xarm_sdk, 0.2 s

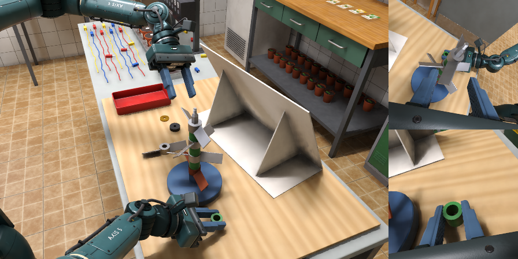R 608 65 31, 81 30 -50, 35 -94 0, 26. L 537 269 261, 25 -76 -60, -84 -48 26, 47. Camera 525 -356 656, 5 77 -63, 100 -6 0
right.set_servo_cartesian([607.8, 65.0, 31.4, -179.6, -59.9, 19.9])
right.set_gripper_position(197)
left.set_servo_cartesian([536.7, 268.6, 260.7, 156.1, -49.2, -41.7])
left.set_gripper_position(362)

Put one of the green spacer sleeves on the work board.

right.set_servo_cartesian([607.9, 64.9, 31.4, -179.6, -59.9, 19.9])
right.set_gripper_position(3)
left.set_servo_cartesian([543.9, 256.7, 255.2, 165.3, -54.9, -54.4])
